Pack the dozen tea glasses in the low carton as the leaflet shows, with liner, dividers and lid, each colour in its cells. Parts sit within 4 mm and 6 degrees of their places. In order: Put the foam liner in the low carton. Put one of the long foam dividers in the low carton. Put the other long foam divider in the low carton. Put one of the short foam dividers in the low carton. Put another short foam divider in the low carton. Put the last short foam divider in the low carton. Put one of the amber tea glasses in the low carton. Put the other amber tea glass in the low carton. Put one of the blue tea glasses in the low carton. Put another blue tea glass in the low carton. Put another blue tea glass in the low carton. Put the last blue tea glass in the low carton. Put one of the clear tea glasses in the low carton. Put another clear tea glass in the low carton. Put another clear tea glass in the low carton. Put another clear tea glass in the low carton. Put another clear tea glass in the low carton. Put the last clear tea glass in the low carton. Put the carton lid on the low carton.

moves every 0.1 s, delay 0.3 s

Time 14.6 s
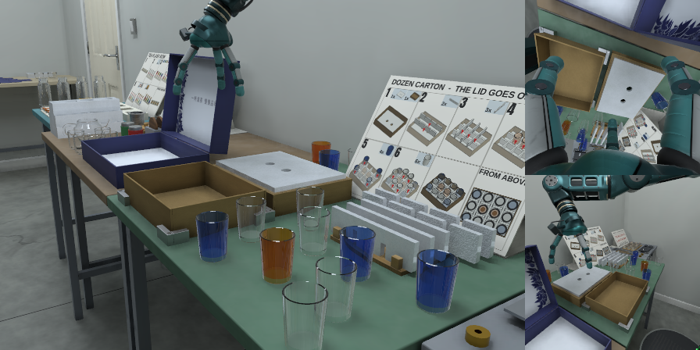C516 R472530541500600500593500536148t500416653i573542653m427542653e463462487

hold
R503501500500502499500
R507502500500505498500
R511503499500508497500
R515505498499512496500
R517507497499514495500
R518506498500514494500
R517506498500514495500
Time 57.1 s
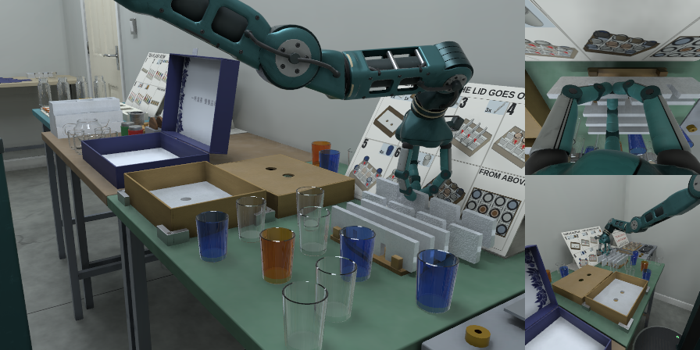C516 R574568468500600500505500400007t500491649i508505649m485509652e510505439

R499476500e500478500
R500480500e501477500
R500486500e501477500
R500493500
hold
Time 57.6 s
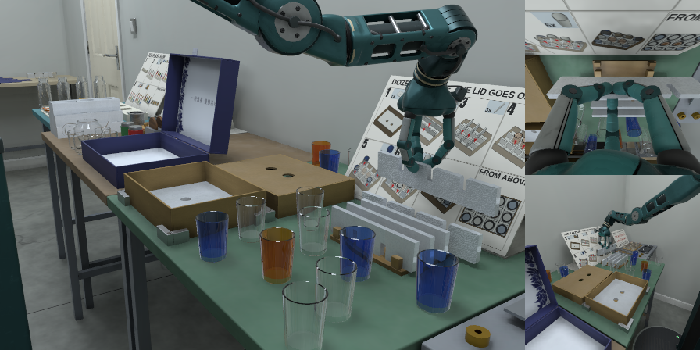C516 R574555468500600500505500400007t500491649i508505649m485509652e510493439

hold
hold
hold
R492500503
R483500506500500501500
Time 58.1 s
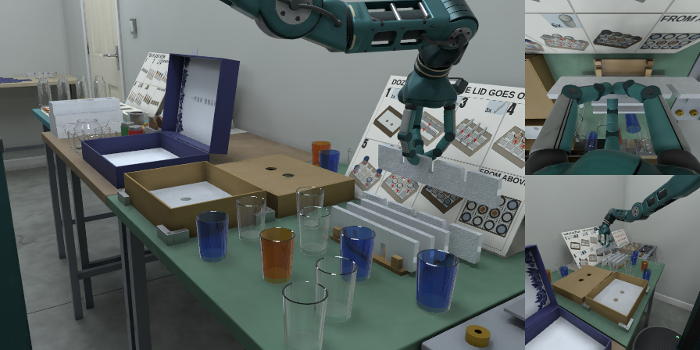C516 R574553468500600500505500400007t500491649i508505649m485509652e510490439

R472501510t500505498i492495495m516491491
R466500513499499501500t500504498i493496496m515492492
R462501514i492496495m516491491
R463500514499500501500t500506497i490494494m517490490
R464501514t500508496i489493492m519489488
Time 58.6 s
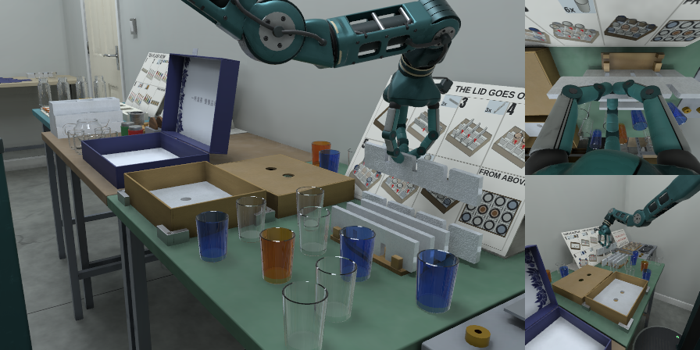C516 R563553472499600500505500400007t500491649i508504649m485509652e501503440

R464501514499500501500t500508495i488493491m520488487
R463501514i488493492m520488488
R463500514499500501500
R463501513499499502500t500505497i491495494m517490490
R463501512t500503499i493496496m515491492
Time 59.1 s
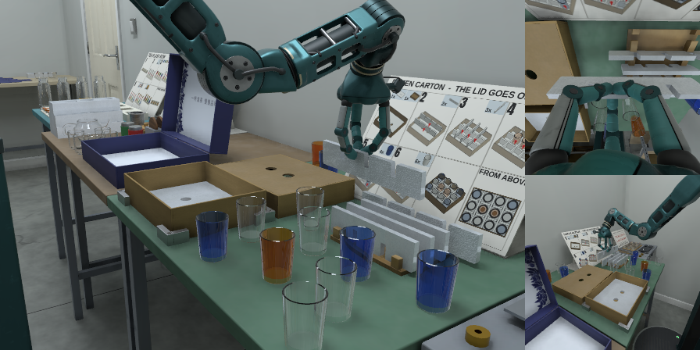C516 R544553480499600498505498400006t500492649i507504649m485509652e486516442

R463501511499500501500i494497496
R464501511499500501500m515492492
R465501513
R465501514499500502500
R464501514
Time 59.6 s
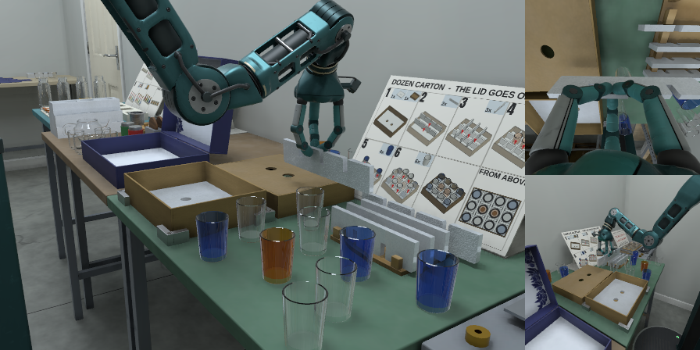C516 R523554486498600496506496400007t500491649i507504649m485509652e473523443

R463500514499500501500
R462499514499499501500
R462499514
R463500514
R464500514499500501500
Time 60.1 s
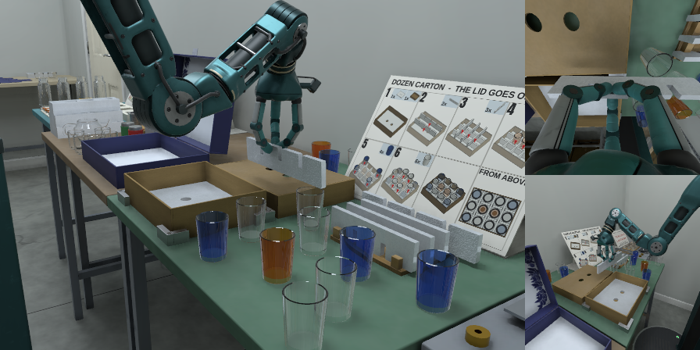C516 R504554494496600494506495400007t500491649i507504649m485509652e462527444

R464500514
R464501513499500501500
R465504512
R467508513500500501500
R470511512
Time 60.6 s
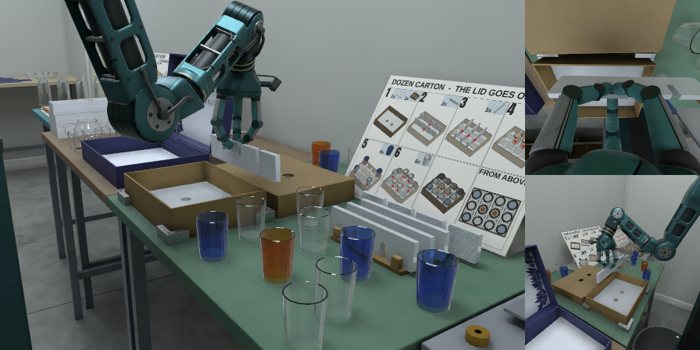C516 R484554501495600493507493400007t500491649i507504649m485509652e452530444

R475511510
R482510507
R489507505
R495503502
hold
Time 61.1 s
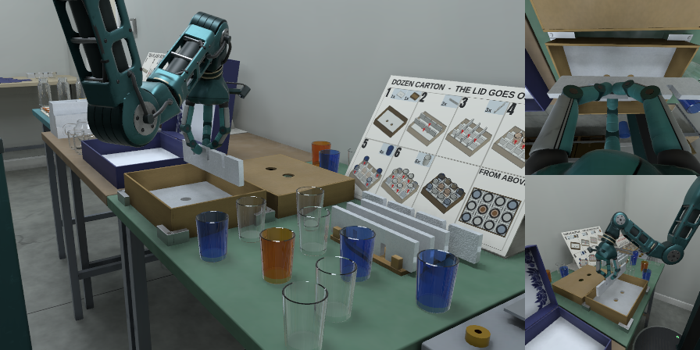C516 R469559507494600492507493400007t500491649i507504648m485509652e446531443

hold
R501500500
R502500500500500502500
R502500500501499503500
R502501499
R501503499500500501500
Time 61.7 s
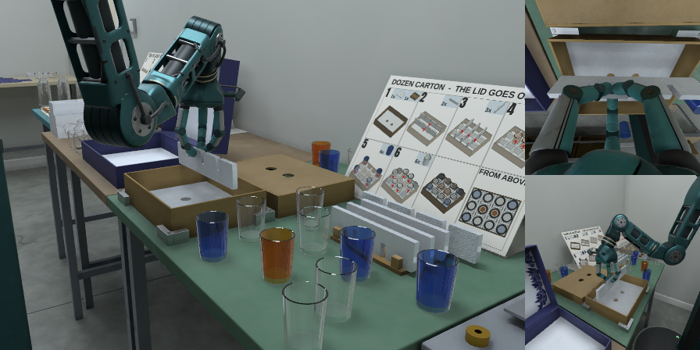C516 R468560508494600493507493400007t500491649i507504648m485509652e445531442

R500503499
R500503500
R500504500
R500504500
R500504500
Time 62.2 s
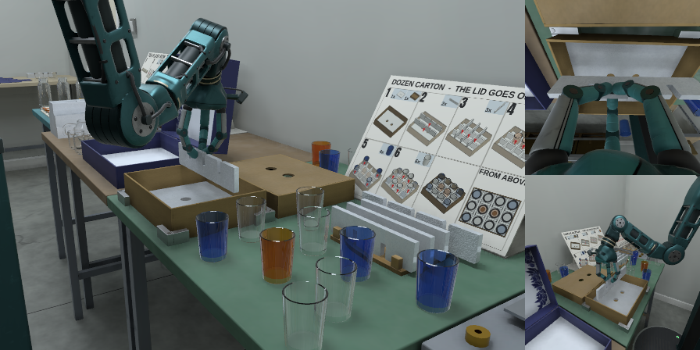C516 R468561507491599493508494400007t500491649i507504648m485509652e446531442

R500504500
R500505500
R500506500
R500506500
R500506500
